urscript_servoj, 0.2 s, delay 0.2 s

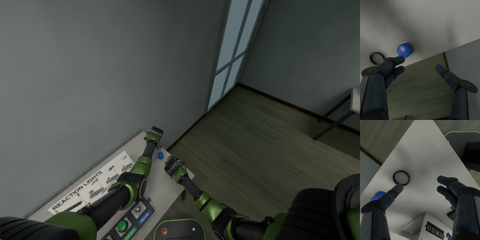R joints -37 2 83 -25 -52 -138, 461 24 97, -1 1 -100, -100 -9 1, 69, tips 0 -44 146, 12 43 146, -12 43 146. L joints -12 26 55 -25 -47 -139, 667 137 123, 0 0 -100, 95 30 0, 62, tips 0 40 145, 12 -39 147, -12 -39 147. Torso joints 841. Base. Camera 113 -4 1024, 66 -4 -75, -6 -100 0
servoj([-0.6522, 0.0351, 1.4467, -0.4378, -0.9138, -2.4042]) # right
rq_move(115) # right
set_thumb([0.000, -0.044, 0.146]) # right
set_index([0.012, 0.043, 0.146]) # right
set_middle([-0.012, 0.043, 0.146]) # right
servoj([-0.2011, 0.4466, 0.9597, -0.4391, -0.8218, -2.4339]) # left
rq_move(130) # left
set_thumb([0.000, 0.040, 0.145]) # left
set_index([0.012, -0.039, 0.147]) # left
set_middle([-0.012, -0.039, 0.147]) # left
set_torso([0.841])
set_base([0.000, 0.000, 0.0000])

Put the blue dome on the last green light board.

servoj([-0.4509, 0.1117, 1.3544, -0.4760, -0.9150, -2.3545]) # right
rq_move(113) # right
set_thumb([0.000, -0.045, 0.146]) # right
servoj([-0.2352, 0.3406, 0.9366, -0.4391, -0.6741, -2.4576]) # left
set_base([0.000, 0.000, -0.0002])
